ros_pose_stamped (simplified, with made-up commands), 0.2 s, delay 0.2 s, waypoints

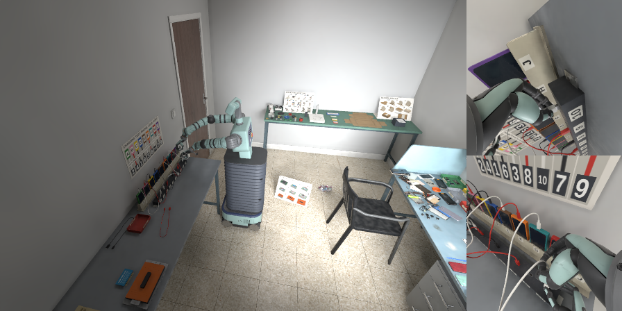R 604 135 956, -29 54 -79, 96 20 -21, 0, tips 14 33 90, 16 43 92, 6 38 54. L 607 105 837, 5 92 -39, -100 4 -4, 2, tips 11 -31 104, 17 -45 105, 5 -47 105. Base. Camera -264 1880 2147, 16 -82 -55, -98 -19 -1
right_pose: {position: {x: 0.6039, y: 0.1345, z: 0.9555}, orientation: {x: -0.621, y: -0.714, z: -0.116, w: 0.302}}
right_gripper: {position: 0.0000}
right_thumb: {thumb_x: 0.0141, thumb_y: 0.0325, thumb_z: 0.0899}
right_index: {index_x: 0.0159, index_y: 0.0432, index_z: 0.0920}
right_middle: {middle_x: 0.0055, middle_y: 0.0377, middle_z: 0.0542}
left_pose: {position: {x: 0.6072, y: 0.1046, z: 0.8367}, orientation: {x: -0.588, y: 0.593, z: 0.369, w: 0.409}}
left_gripper: {position: 0.0018}
left_thumb: {thumb_x: 0.0105, thumb_y: -0.0315, thumb_z: 0.1036}
left_index: {index_x: 0.0171, index_y: -0.0450, index_z: 0.1051}
left_middle: {middle_x: 0.0048, middle_y: -0.0467, middle_z: 0.1051}
base: {forward: 0.0000, left: 0.0000, turn_left: 0.000}

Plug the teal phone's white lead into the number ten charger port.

right_pose: {position: {x: 0.6040, y: 0.1347, z: 0.9555}, orientation: {x: -0.622, y: -0.713, z: -0.114, w: 0.302}}
right_thumb: {thumb_x: 0.0154, thumb_y: 0.0363, thumb_z: 0.0887}
right_index: {index_x: 0.0166, index_y: 0.0390, index_z: 0.0898}
right_middle: {middle_x: 0.0055, middle_y: 0.0377, middle_z: 0.0541}
left_pose: {position: {x: 0.6056, y: 0.1058, z: 0.8275}, orientation: {x: -0.588, y: 0.594, z: 0.369, w: 0.407}}
left_gripper: {position: 0.0000}
left_thumb: {thumb_x: 0.0142, thumb_y: -0.0603, thumb_z: 0.0889}
left_index: {index_x: 0.0155, index_y: -0.0252, index_z: 0.0941}
left_middle: {middle_x: 0.0041, middle_y: -0.0362, middle_z: 0.1000}
base: {forward: -0.0001, left: -0.0004, turn_left: 0.000}
